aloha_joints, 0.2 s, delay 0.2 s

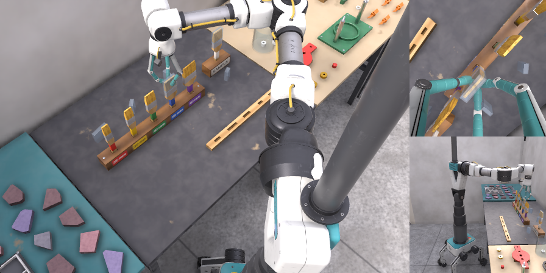R joints 85 96 -82 115 92 -92 49, 381 -564 187, -3 2 -100, 87 -49 -4, 12, tips 0 -18 200, 5 6 200, -9 5 198. Torso joints 366. Base. Camera 185 286 1188, 4 -53 -84, -100 -8 0
[1.478, 1.677, -1.435, 2.013, 1.614, -1.600, 0.847, 0.07, 0.000, -0.018, 0.200, 0.005, 0.006, 0.200, -0.009, 0.005, 0.198, 0.366, 0.000, 0.000, 0.000]

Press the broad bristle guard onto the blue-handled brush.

[1.466, 1.699, -1.448, 2.040, 1.593, -1.554, 0.852, 0.06, 0.000, 0.004, 0.191, -0.015, -0.014, 0.188, 0.008, -0.008, 0.189, 0.366, 0.000, 0.000, 0.000]
